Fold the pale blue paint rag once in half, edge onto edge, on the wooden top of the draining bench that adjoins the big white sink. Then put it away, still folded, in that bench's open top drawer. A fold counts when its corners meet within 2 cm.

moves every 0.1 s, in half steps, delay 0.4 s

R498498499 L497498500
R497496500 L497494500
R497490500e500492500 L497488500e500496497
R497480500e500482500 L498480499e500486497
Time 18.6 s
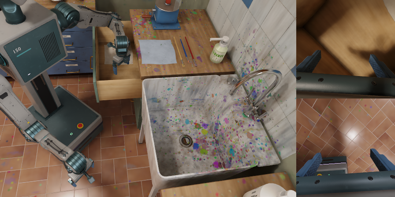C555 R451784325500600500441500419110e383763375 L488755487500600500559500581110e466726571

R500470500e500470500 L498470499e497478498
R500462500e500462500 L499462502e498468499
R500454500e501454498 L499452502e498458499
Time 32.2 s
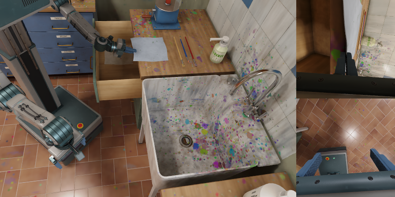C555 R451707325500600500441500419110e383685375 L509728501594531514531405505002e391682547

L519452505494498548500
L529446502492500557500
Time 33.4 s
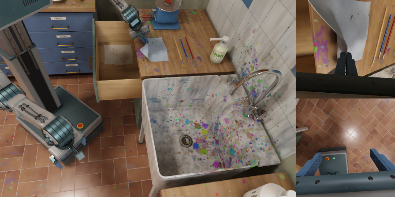C555 R451707325500600500441500419110e383685375 L528709503540591508591459512002e453657572

L548522504492500547500
L542532504495500539500
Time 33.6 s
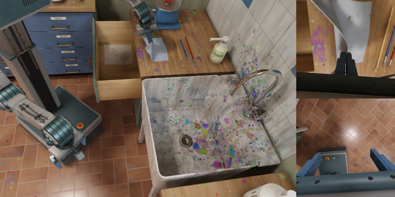C555 R451707325500600500441500419110e383685375 L534708504522597506596477513002e461656568

L538538504496500535500
L535544504497500530500
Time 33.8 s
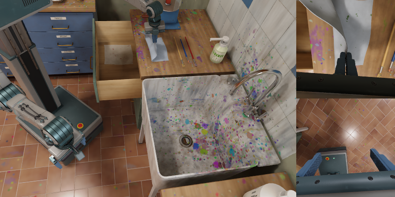C555 R451707325500600500441500419110e383685375 L539710505504600503599496514002e467659560

L530548503498500529500
L528546503498500526500
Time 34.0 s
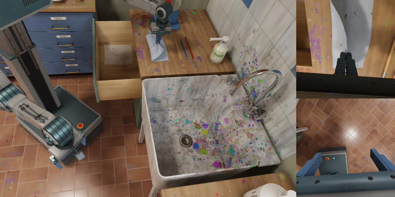C555 R451707325500600500441500419110e383685375 L544712506491600501599509514002e471662552

L522540501497500523500
L513524503499500514500
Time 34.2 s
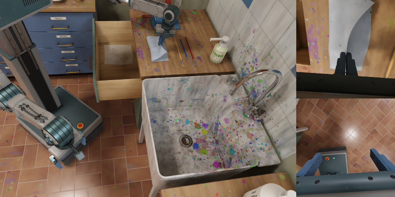C555 R451707325500600500441500419110e383685375 L547716506481598499597519513002e475665544

hold
hold
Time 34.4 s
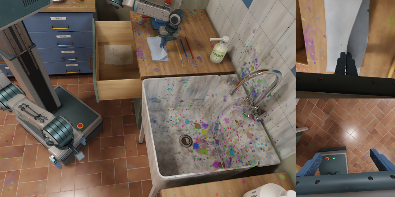C555 R451707325500600500441500419110e383685375 L550721506472596498595528513002e479666537

hold
hold
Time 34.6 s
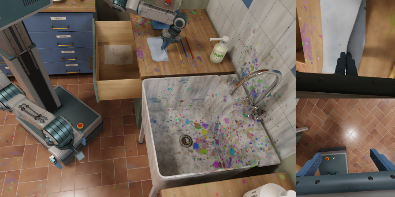C555 R451707325500600500441500419110e383685375 L552724506466594498593534513002e482665531

hold
hold
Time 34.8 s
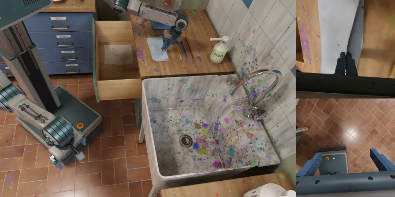C555 R451707325500600500441500419110e383685375 L552724506466594498593534513002e483665531

hold
hold
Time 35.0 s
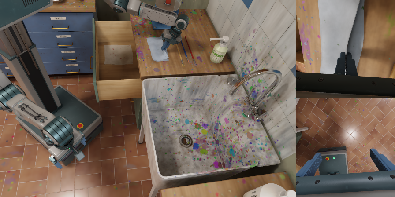C555 R451707325500600500441500419110e383685375 L552724507466594498593534513002e483665531

L500492500500500500525
L504486501500504497535
L512468501500514487500
